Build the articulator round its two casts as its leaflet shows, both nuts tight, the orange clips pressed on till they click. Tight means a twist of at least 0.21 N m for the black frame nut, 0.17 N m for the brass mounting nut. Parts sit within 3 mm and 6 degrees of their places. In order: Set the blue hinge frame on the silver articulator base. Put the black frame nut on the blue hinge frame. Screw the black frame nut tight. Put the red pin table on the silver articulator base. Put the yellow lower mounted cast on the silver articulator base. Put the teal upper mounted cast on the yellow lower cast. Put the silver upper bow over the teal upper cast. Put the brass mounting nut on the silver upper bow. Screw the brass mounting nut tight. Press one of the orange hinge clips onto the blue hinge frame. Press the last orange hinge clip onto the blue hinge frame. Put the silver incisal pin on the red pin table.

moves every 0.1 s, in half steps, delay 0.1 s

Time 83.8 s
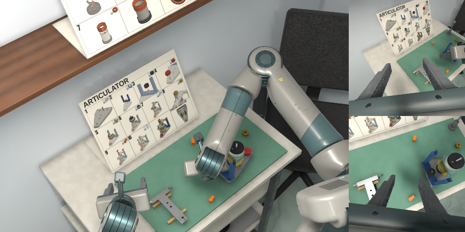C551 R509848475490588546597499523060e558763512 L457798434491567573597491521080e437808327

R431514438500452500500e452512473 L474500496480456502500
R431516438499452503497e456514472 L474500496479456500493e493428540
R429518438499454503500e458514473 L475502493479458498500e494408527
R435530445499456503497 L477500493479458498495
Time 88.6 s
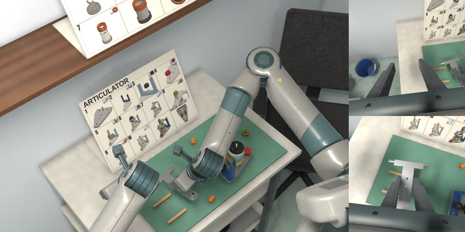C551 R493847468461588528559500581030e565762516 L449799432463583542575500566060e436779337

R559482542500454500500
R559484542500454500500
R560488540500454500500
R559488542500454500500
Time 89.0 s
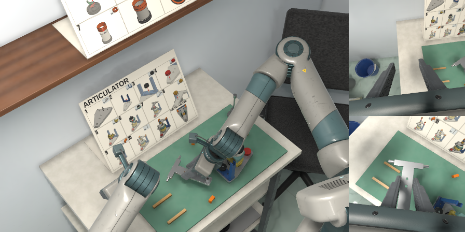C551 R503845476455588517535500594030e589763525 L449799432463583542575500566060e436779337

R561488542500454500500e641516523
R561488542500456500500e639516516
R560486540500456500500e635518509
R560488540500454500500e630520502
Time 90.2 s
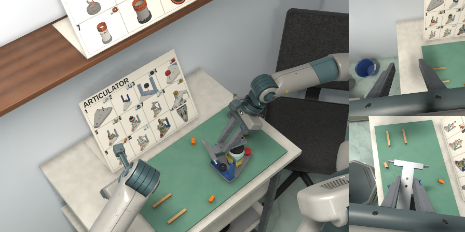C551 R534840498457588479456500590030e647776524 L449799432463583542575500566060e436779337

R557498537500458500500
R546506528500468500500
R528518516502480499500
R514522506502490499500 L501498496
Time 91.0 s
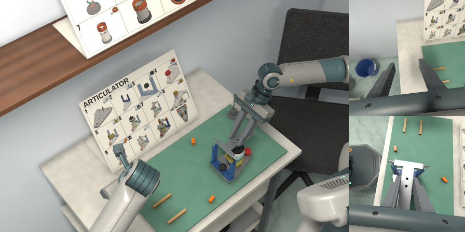C551 R543843504463588471438500578030e653780522 L449799432463583542575500566060e436779337

hold
hold
R499496496
R496496495
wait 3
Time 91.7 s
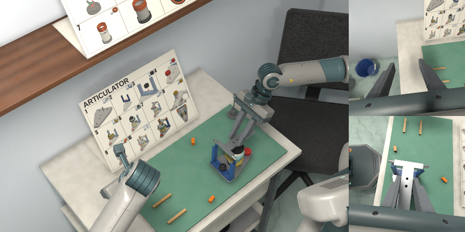C551 R543843504463588471438500578030e653780522 L449799432463583542575500566060e436779337

hold
R501504497498500501500
R501512497499500503500
R501516497
R501516496
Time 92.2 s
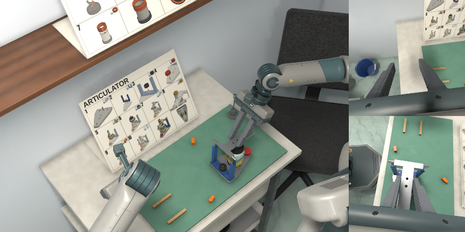C551 R543844504462588470437500578030e653781522 L449799432463583542575500566060e436779337

R501514496e494498502
R501510496e494494502
R499506498
hold
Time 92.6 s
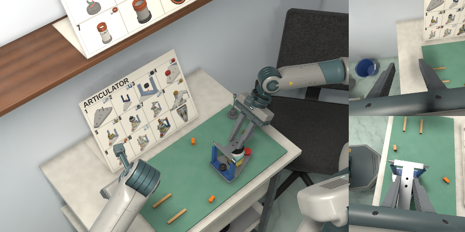C551 R543847503462587470438500578030e653781522 L449799432463583542575500566060e436779337

hold
hold
hold
R501502497
R501508497
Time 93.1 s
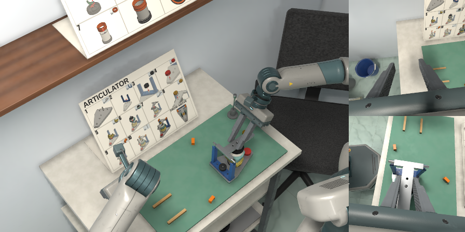C551 R542848504462587470438500578030e653781522 L449799432463583542575500566060e436779337

R501514497
R501514497
R501514496
R499512496
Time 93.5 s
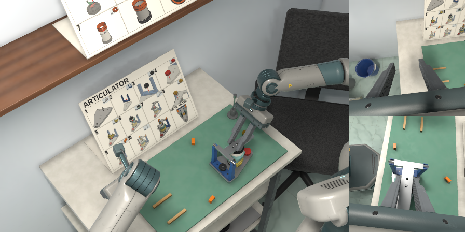C551 R543851504462587470438500578030e653781522 L449799432463583542575500566060e436779337

R501508496
hold
R501500497
hold
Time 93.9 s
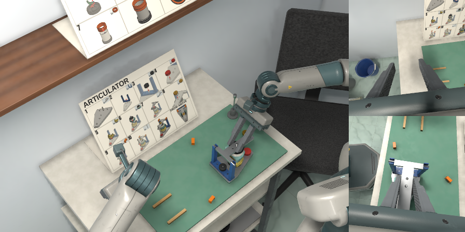C551 R542852503462588470438499578030e653781522 L449799432463583542575500566060e436779337

hold
R501500497498500501516
hold
hold
hold
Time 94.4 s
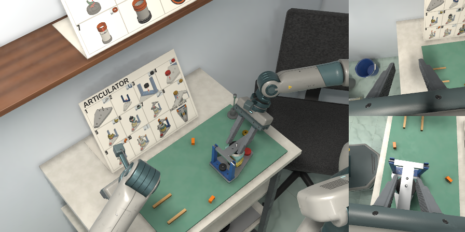C551 R543852504462587469437500578046e653782522 L449799432463583542575500566060e436779337

R502488499
R507470502
R514450512503496497500
R525434526506490494500
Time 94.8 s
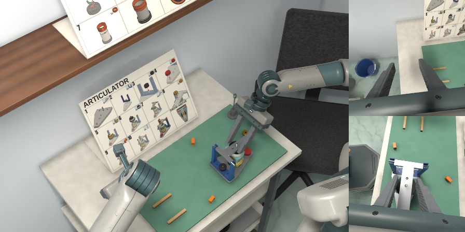C551 R543850504462587469437500578046e654781522 L449799432463583542575500566060e436779337

R529438539512480490500
R530456549515470487500
R529480554518462484500
R528494556520460483500e458472513
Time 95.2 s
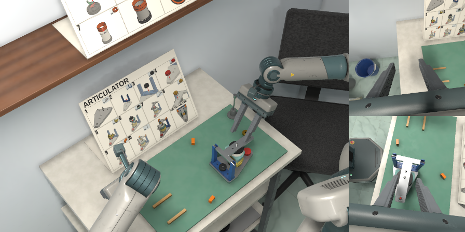C551 R548841511470591471429499570046e652779522 L449799432463583542575500566060e436779337

R525502555522458483505e458474513
R526506557522460483500e455472512
R525510555522460485496
R524512557524460489500
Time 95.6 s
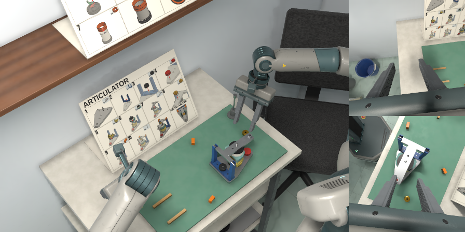C551 R552841521485596477414499551051e646775524 L449799432463583542575500566060e436779337

R522516558526460490500
R520520559527460492508
R520532557527460492500
R520546557527460492500
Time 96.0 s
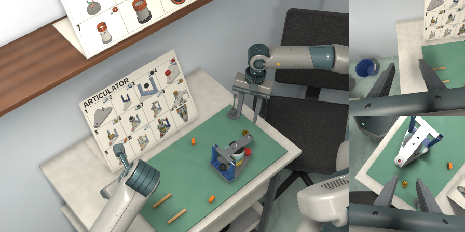C551 R556845531495599488404498529049e643774525 L449799432463583542575500566060e436779337

R517566547523468493500
R509584531515478495500
R504586513e487518506
R501572504e483510505
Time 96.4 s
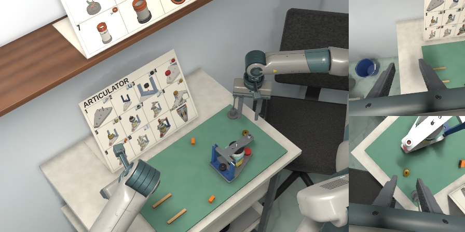C551 R558856539500600499401500511049e641777526 L449799432463583542575500566060e436779337

R502546499e489506504
R501522497
R501506496
hold
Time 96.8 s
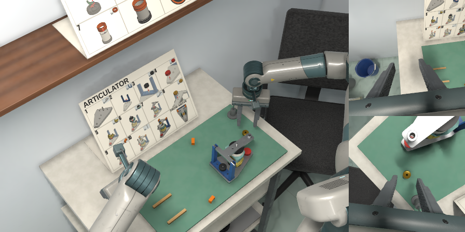C551 R558865539500600500401500510049e641778526 L449799432463583542575500566060e436779337

hold
hold
R499512498
R499530498
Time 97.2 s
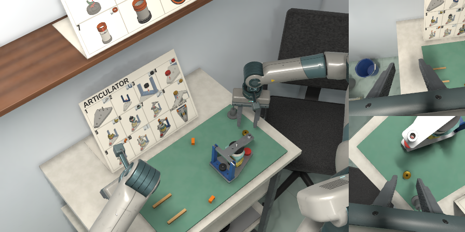C551 R558865539500600500401500510049e641778526 L449799432463583542575500566060e436779337

R501552497
R501562497
R501558497
R501546497
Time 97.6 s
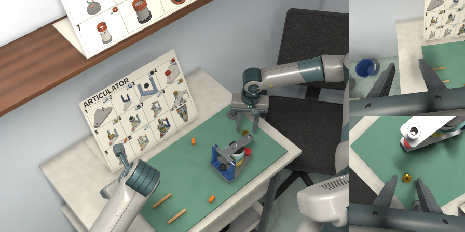C551 R558875539500600500401500510049e639781527 L449799432463583542575500566060e436779337

R501526496
hold
hold
hold
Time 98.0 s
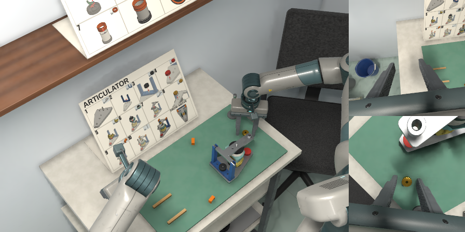C551 R558879539500600500401500510049e638782527 L449799432463583542575500566060e436779337

R501498497500500500462
hold
hold
hold
R499494498
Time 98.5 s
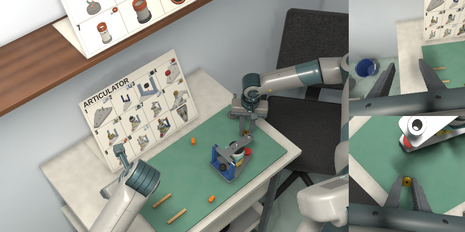C551 R558879539500600500401500510023e638782527 L449799432463583542575500566060e436779337

R499480498
R499460498
R501432497
R501408496e509470495
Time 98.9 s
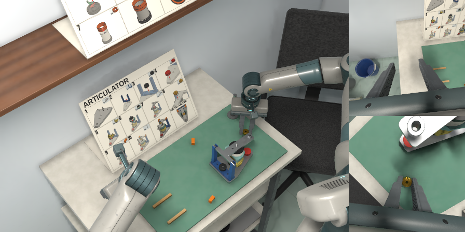C551 R558875539500600500401500510023e639781527 L449799432463583542575500566060e436779337

R496392487500494500500
R490386476500488500500
R485396457500476500500
R479410439499466498500
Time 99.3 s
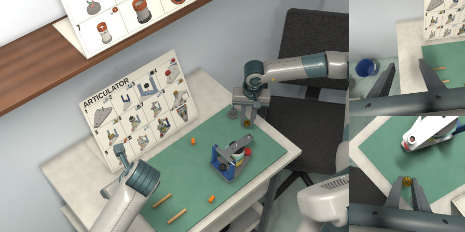C551 R557858537499600500400499506023e641776526 L449799432463583542575500566060e436779337

R474430429499458498500
R472446423499456498500
R471458421500454500500e468470504
R471466421500454500500
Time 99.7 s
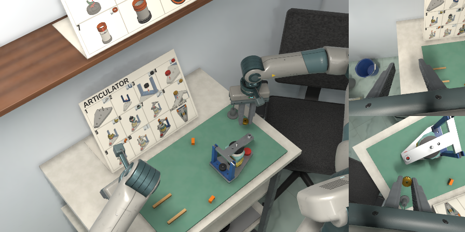C551 R553846526500600500401500483023e637772526 L449799432463583542575500566060e436779337

R471470421500454500500
R472474423500456500500
R473480427498458501500
R477488434498464501500
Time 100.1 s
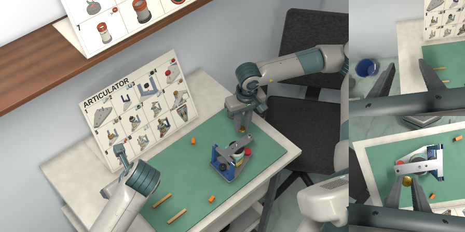C551 R548842513500600501410500457023e631767527 L449799432463583542575500566060e436779337

R485504452498474501500
R492516473500486500500
R496518489
hold
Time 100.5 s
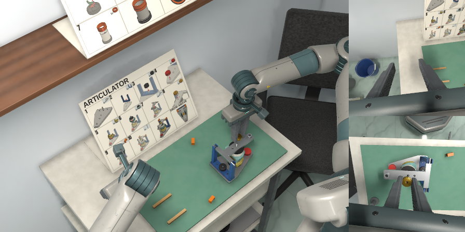C551 R545843506500600500417500445023e627767527 L449799432463583542575500566060e436779337

R501502497
hold
hold
hold
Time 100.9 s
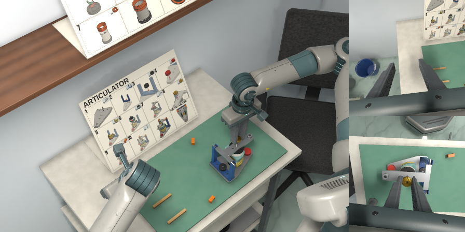C551 R545844506500600500417500445023e627767527 L449799432463583542575500566060e436779337

R499504496
R498512494e490498501
R500516494
R501516496
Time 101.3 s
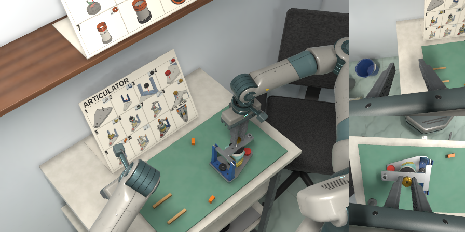C551 R545846505500600500417500445023e627767527 L449799432463583542575500566060e436779337

R501514497
R501512497
hold
hold
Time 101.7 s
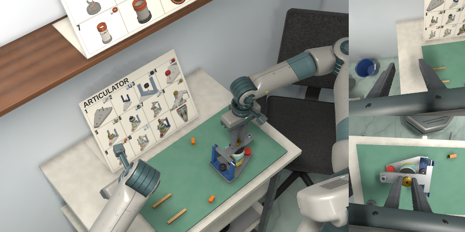C551 R545848505500600500417500445023e626768528 L449799432463583542575500566060e436779337

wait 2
R501504497
R501510497500506500500
R501510497500542500500
R499504498500584500500e492496500
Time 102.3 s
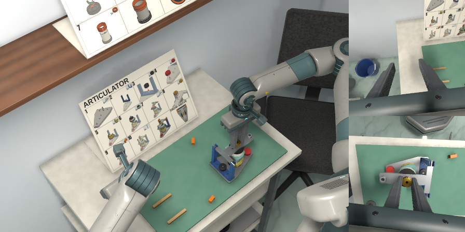C551 R545849505500600500416500446023e626769528 L449799432463583542575500566060e436779337

R499498498500614500500
R499498498500626500500
R499498498500630500500e496494499
R500500500500632500500
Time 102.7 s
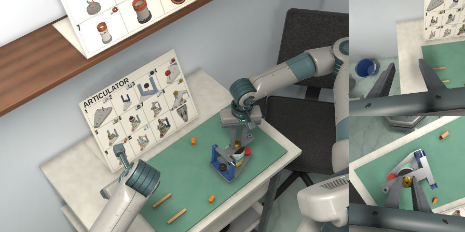C551 R545850505500600500400500507023e626768528 L449799432463583542575500566060e436779337

R500500500501632502500
R500500500501632502500e497494499
R500500500503632501500
R500498500500632500500
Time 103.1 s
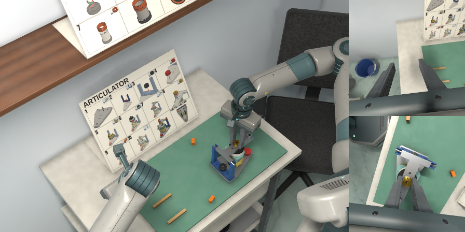C551 R545850506500600500433500575023e626767527 L449799432463583542575500566060e436779337

R502498499500632500500e496496499
R502498499500632500500
R502500499502632499500e496490499
R502500499502632499500
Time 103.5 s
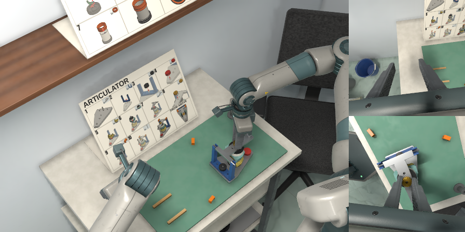C551 R545850506500600500504500600023e626767527 L449799432463583542575500566060e436779337

R502500499502632499500
R504500501500632500500e497494499
R504500501500630500500
R504500501500630500500
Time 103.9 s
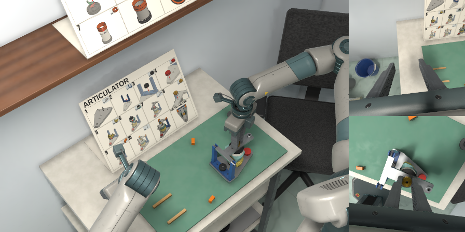C551 R545850506500600500573500568023e627766527 L449799432463583542575500566060e436779337

R504500499502632499500e491490499
R504500499502632499500
R504500499501632497500
R504500499499632498500e491492499
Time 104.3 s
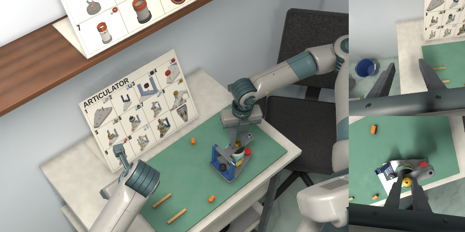C551 R545850506499600500600501499023e626765527 L449799432463583542575500566060e436779337

R503500497499632498500
R503500497500624500500
R503500497502588499500
R503500497500548500500
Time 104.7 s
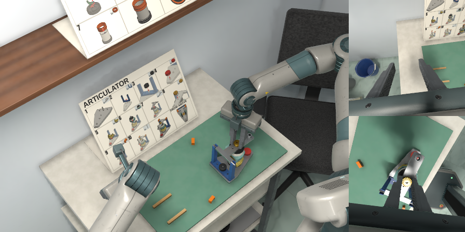C551 R545850506499600500572501431023e626764527 L449799432463583542575500566060e436779337

hold
R503500497499504498500
hold
hold
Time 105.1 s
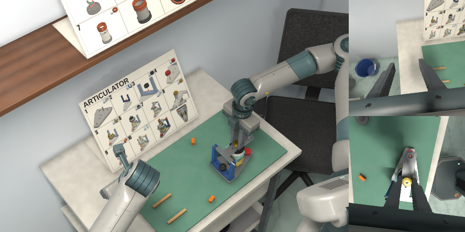C551 R545850505499600500563500422023e626764527 L449799432463583542575500566060e436779337

R503500497500500500515
R503500497500500500508
hold
hold
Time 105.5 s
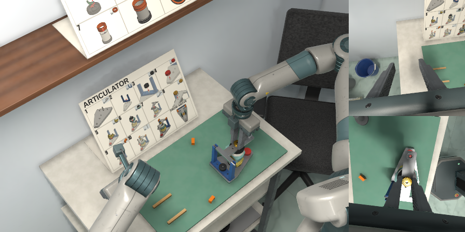C551 R545850505500600500563500422031e626764527 L449799432463583542575500566060e436779337

hold
hold
R499496498500476500500e494494500
R499496498500436500500
R501496497500398500500
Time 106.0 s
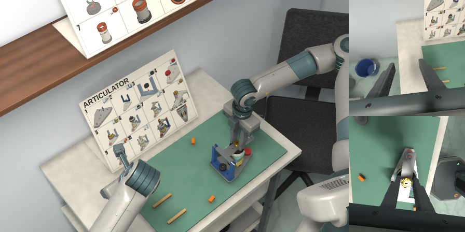C551 R546850505500600500568500426031e626763527 L449799432463583542575500566060e436779337

R501498497500376500500e496502501
R501498497500370500500
R499498498502368499500
R499498498502368499500
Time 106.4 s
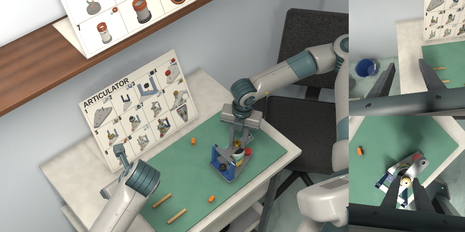C551 R546850505500600500599500487031e626764527 L449799432463583542575500566060e436779337

R501498497500368500500e494506502
R501498497500368500500
R501498497500368500500
R501498497500368500500e496504501
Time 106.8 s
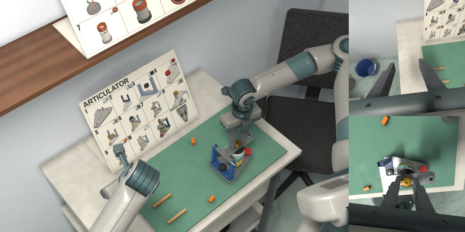C551 R546850506500600500580500560031e626766527 L449799432463583542575500566060e436779337

R499496498500368500500
R499496498500368500500
R499496498500368500500e496504501
R501498497500368500500
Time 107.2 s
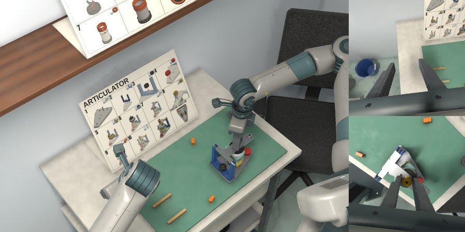C551 R545850506500600500515500599031e626767527 L449799432463583542575500566060e436779337

R501498497500368500500
R501498497500368500500e496504501
R501498497500368500500
R499498498500368500500
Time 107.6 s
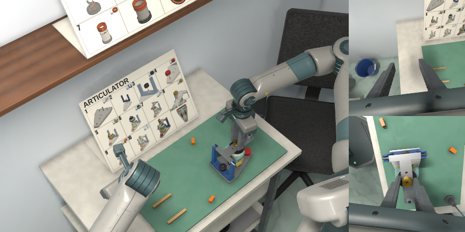C551 R545850506500600500442500581031e626767527 L449799432463583542575500566060e436779337

R499498498500368500500e496504501
R499498498500368500500
R501498497500368500500
R501498497500368500500e496504501
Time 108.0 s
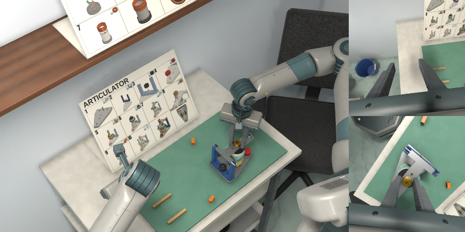C551 R545850506500600500401500517031e627769528 L449799432463583542575500566060e436779337

R501498497500368500500
R501498497500370500500
R501498497502370499500e492500500
R499498498502368499500
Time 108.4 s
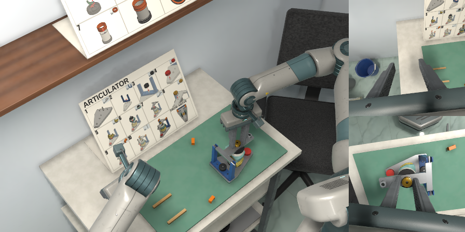C551 R545850506500600500417499444031e627770528 L449799432463583542575500566060e436779337

R499496498502368499500
R499496498500390500500
R501498497500432500500
hold
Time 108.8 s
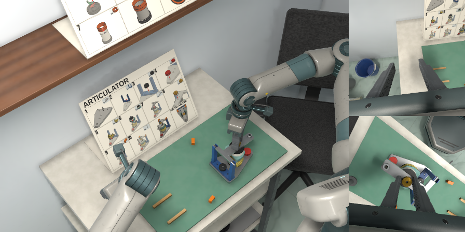C551 R545850506500600500474500403031e627770528 L449799432463583542575500566060e436779337

hold
R501496497500500500479
hold
R501498497
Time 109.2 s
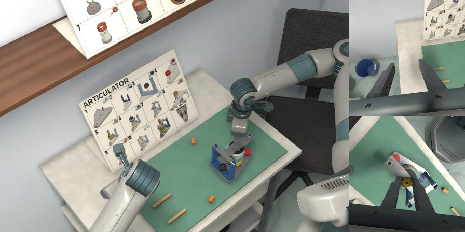C551 R545850506500600500481500402023e627771528 L449799432463583542575500566060e436779337

hold
R501498497502522499500e494490500
R499498498500564500500
R499498498500602500500
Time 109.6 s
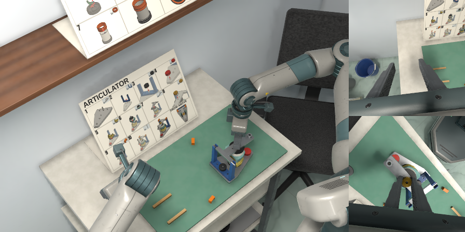C551 R545850506500600500475500403023e627770528 L449799432463583542575500566060e436779337

R499498498500624500500e494494500
R501498497500630500500
R501498497500632500500
R501498497500632500500e496494499
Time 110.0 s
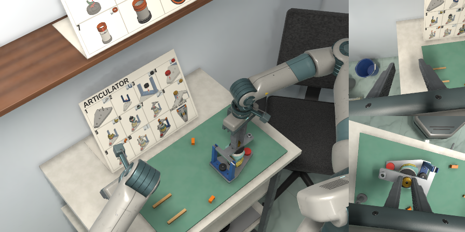C551 R545850506500600500418500442023e627769528 L449799432463583542575500566060e436779337

R501498497500632500500
R501498497500632500500
R501498497500632500500e496490499
R501498497500632500500
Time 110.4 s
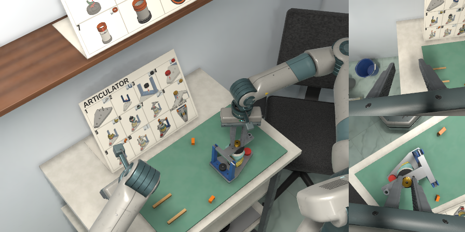C551 R545850506500600500401500516023e626768528 L449799432463583542575500566060e436779337

R501498497500632500500
R501498497500632500500
R502498499500632500500e496494499
R502498499500632500500
